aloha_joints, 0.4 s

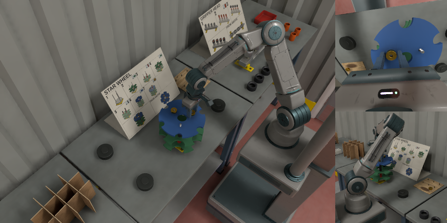R joints 22 39 76 111 -42 66 -108, 432 246 205, 0 0 -100, 2 100 0, 36. Torso joints 557. Base. Camera -12 969 1308, 38 -47 -80, -76 -65 1
[0.383, 0.679, 1.330, 1.930, -0.730, 1.147, -1.882, 0.33, 0.557, 0.000, 0.000, 0.000]

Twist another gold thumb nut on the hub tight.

[0.375, 0.657, 1.308, 1.931, -0.707, 1.131, -1.782, 0.00, 0.557, 0.000, 0.000, 0.000]
